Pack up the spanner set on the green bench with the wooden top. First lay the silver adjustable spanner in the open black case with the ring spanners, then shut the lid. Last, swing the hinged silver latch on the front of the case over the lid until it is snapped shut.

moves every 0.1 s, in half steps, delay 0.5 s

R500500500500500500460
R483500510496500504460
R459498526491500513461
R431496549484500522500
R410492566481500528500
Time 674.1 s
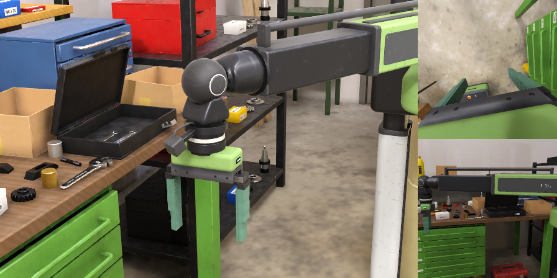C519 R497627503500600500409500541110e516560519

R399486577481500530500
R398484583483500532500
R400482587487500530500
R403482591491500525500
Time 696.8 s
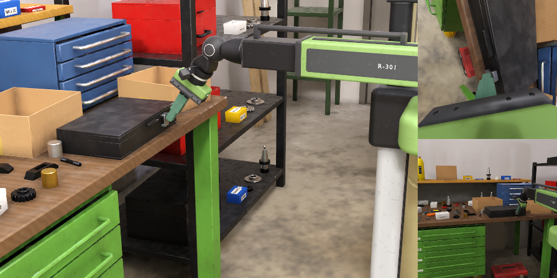C519 R467641719447582522424443531000e525586692

R589498465500500502540
R577498470500500502540
R550500481500500502540
R525500489500500500540
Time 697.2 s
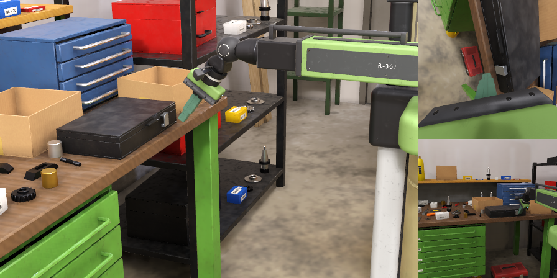C519 R481640714446581522425442531012e541585685

R508502497500500500533
hold
hold
hold
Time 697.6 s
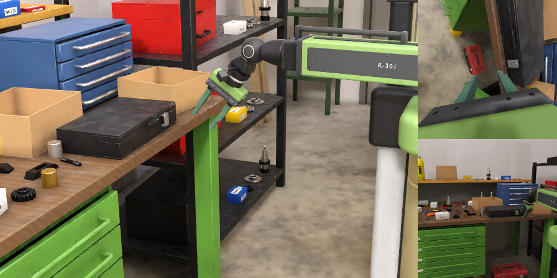C519 R494639708445580523426441530062e552585680

hold
hold
hold
hold
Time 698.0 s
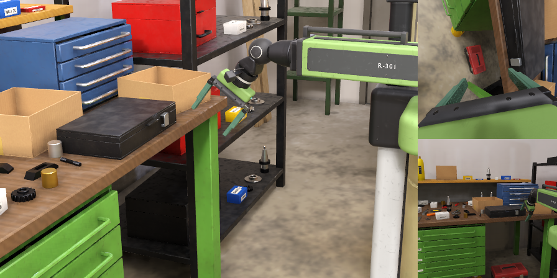C519 R497639707445580523426440530110e556586679

hold
hold
hold
hold
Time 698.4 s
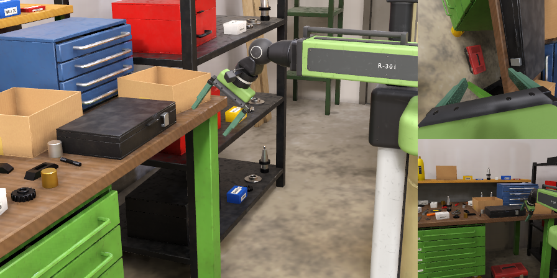C519 R497639707445580523426440530110e556586679

hold
hold
hold
hold
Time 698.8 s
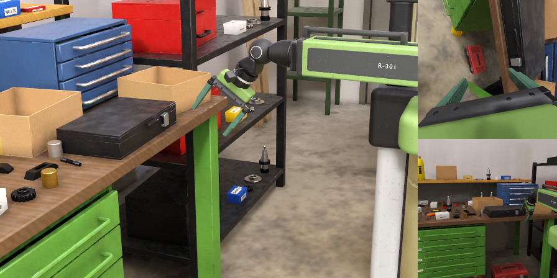C519 R497639707445580523426440530110e556586679

done
